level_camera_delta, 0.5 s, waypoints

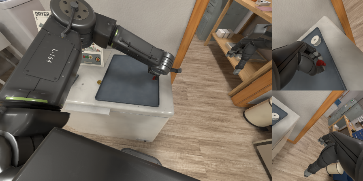R 336 226 287, 0 100 0, 30 0 95, 81, tips 13 -10 103, 18 89 104, 3 89 105, -11 90 102, -24 88 86. L 108 423 405, 0 100 0, 4 0 -100, 14, tips 13 -22 105, 20 -48 105, 6 -49 106, -9 -35 47, -18 -35 43. Base. Camera 1318, 0 81 59, 100 0 0

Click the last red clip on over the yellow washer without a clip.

R499500500 L375464503499519500486t500481495i499506498m499513494r500500500l500500500
